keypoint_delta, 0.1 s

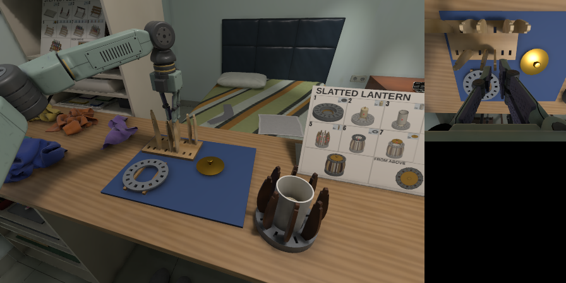R -146 303 607, 0 100 0, 96 0 -28, 13. Base. Camera 1265, -1 57 82, 100 2 0

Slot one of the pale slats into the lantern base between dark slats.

R500516500500500500500500500 B500500500
